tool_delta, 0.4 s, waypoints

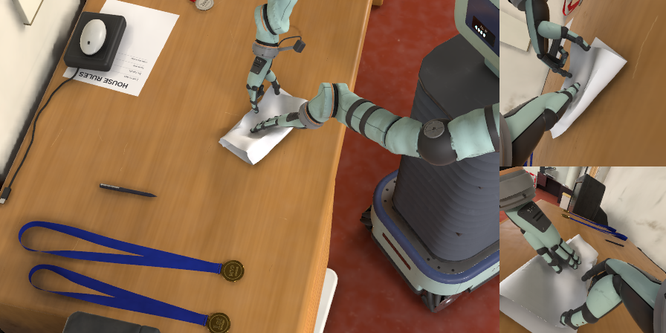R -50 1478 1024, 22 95 -23, -71 -1 -71, 41, tips 13 3 105, 13 76 106, 5 36 62. L -1 1506 913, -11 95 -31, 91 -3 -41, 25, tips 47 -87 63, 22 -121 81, 4 -129 86. Camera 2253, -5 87 49, 100 6 0

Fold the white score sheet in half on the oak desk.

R502517483502509498476t500516500i500483500m500500500 L500501501499500500499t500500500i500501501m501501501
